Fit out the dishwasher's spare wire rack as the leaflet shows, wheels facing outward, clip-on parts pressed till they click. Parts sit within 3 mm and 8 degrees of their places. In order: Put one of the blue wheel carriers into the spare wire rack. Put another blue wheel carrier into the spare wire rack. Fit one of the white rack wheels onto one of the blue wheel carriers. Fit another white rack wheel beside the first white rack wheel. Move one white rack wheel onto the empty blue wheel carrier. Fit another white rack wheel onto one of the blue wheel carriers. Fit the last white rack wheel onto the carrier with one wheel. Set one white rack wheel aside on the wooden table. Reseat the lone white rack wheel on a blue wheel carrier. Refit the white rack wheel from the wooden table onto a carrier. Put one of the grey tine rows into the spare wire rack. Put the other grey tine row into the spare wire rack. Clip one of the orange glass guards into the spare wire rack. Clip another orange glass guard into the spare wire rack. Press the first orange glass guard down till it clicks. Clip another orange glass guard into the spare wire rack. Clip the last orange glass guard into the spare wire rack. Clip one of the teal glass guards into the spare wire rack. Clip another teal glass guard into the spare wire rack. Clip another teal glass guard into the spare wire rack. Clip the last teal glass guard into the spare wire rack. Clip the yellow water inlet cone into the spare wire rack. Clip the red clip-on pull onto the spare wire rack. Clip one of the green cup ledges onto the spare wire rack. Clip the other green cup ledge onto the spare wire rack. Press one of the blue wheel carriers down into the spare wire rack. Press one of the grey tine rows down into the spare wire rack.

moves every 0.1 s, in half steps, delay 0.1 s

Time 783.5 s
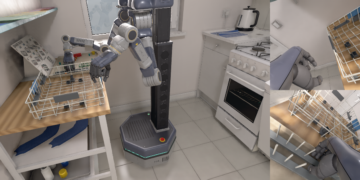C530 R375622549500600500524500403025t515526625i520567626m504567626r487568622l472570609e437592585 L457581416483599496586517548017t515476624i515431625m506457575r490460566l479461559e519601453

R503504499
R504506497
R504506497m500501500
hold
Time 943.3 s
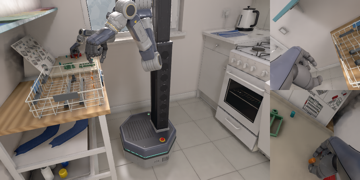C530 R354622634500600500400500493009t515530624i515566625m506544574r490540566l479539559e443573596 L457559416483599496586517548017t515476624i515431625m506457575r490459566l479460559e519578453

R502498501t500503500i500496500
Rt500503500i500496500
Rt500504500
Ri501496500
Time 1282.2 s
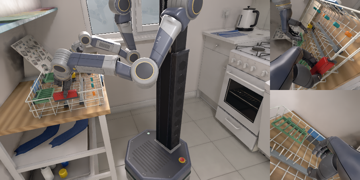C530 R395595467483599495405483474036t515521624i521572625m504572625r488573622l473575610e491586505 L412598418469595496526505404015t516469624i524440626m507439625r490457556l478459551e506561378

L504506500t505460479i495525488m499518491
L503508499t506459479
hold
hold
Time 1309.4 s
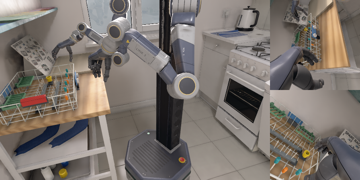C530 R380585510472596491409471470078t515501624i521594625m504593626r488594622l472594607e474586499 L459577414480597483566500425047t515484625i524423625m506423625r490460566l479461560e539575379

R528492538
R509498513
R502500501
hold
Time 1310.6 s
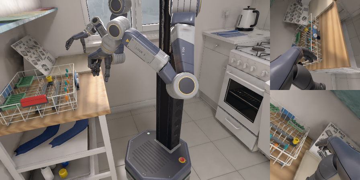C530 R395579538467594489411465471096t515488623i521605624m504606626r488607622l473601604e467585503 L459576414480597483566500425073t515497625i524409626m506409626r490460566l479461560e539574378

R537482571498500504500 L504494500t500514498i500490500m500486500
R531486559
R524488543499500502500 L502496501i500494498
R514492522 Li500496499
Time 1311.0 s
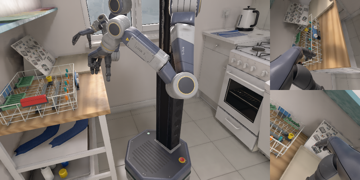C530 R402576552465593488412463471096t515488623i521605624m504606626r488607622l473601604e459582510 L459575414480597483566500425096t515511623i524398625m506395626r490460566l479461560e538574378

hold
hold
hold
hold
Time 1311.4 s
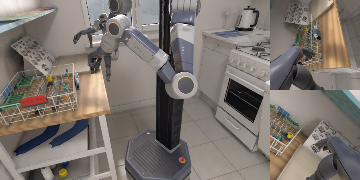C530 R403575554464593488412463471096t515488623i521605624m504606626r488607622l473601604e458582513 L459575414481597483566500425096t515512623i524394624m506394625r490460566l479461560e538574377

hold
L503500499
hold
hold
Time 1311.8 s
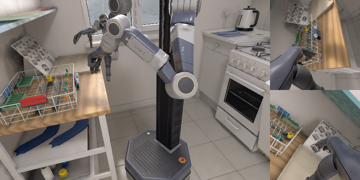C530 R403575554465593488412463471096t515488623i521605624m504606626r488607622l473601604e458582512 L459575414480597483566500425096t515512623i524394624m506394625r490460566l479461560e538574377

hold
hold
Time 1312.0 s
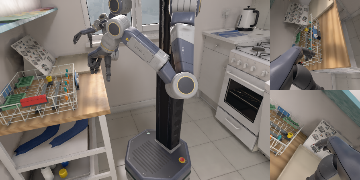C530 R403575554465593488412463471096t515488623i521605624m504606626r488607622l473601604e458582512 L459575414480597483566500425096t515512623i524394624m506394625r490460566l479461560e538574377

hold
hold
hold
hold
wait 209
done
